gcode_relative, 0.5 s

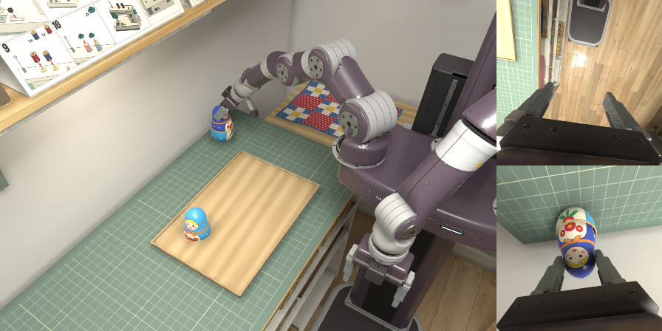R -152 -770 123, 2 -57 -82, 100 5 0, 58. L 348 -29 299, 0 0 -100, 0 100 0, 94. Base. Camera 862 0 1071, -60 -39 -69, -55 84 0

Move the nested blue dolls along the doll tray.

T1 G91 G1 X0.0 Y0.2 Z-2.7 A-0.6 B-0.1 C0.0 S48.0
